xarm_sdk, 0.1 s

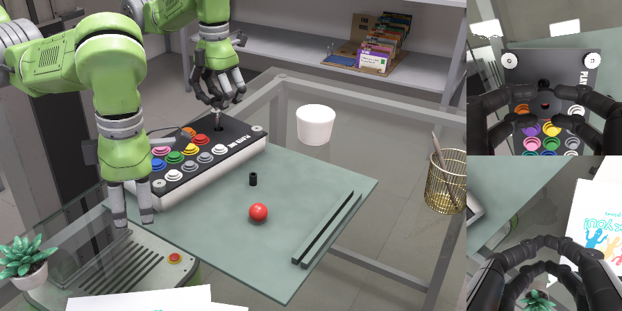R 461 -261 113, -3 -2 -100, 73 -68 -1, 0, tips 18 -5 147, 18 6 147, -18 6 146, -18 -4 146. L 361 103 113, 1 0 -100, 98 -21 1, 16, tips 19 17 130, 18 -15 130, -18 -14 130, -18 16 131. Base. Camera 871 -600 551, -47 69 -55, 84 55 -2
right.set_servo_cartesian([460.8, -261.3, 113.2, -179.6, 1.9, 46.9])
right.set_gripper_position(0)
right.move_thumb(18.2, -4.6, 146.8)
right.move_index(18.4, 6.1, 146.6)
right.move_middle(-18.4, 6.4, 146.3)
right.move_ring(-18.4, -4.5, 146.1)
left.set_servo_cartesian([360.8, 103.1, 113.2, 179.2, -0.2, 77.7])
left.set_gripper_position(111)
left.move_thumb(18.9, 17.1, 130.0)
left.move_index(18.4, -15.3, 130.1)
left.move_middle(-18.4, -14.4, 130.2)
left.move_ring(-18.4, 16.1, 130.7)
base.move(0.0, 0.0, 0.0)

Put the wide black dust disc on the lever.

right.set_servo_cartesian([461.0, -261.5, 113.0, -179.6, 1.9, 46.9])
right.move_thumb(18.3, 5.5, 142.0)
right.move_index(18.4, -8.4, 139.9)
right.move_middle(-18.4, -6.4, 140.5)
right.move_ring(-18.4, 8.7, 140.3)
left.set_servo_cartesian([355.5, 102.4, 102.7, 179.9, -0.3, 79.6])
left.set_gripper_position(13)
left.move_thumb(18.8, 15.7, 129.1)
left.move_index(18.4, -10.1, 127.6)
left.move_middle(-18.4, -9.9, 128.1)
left.move_ring(-18.4, 9.8, 127.9)
base.move(0.1, 0.0, 0.0)
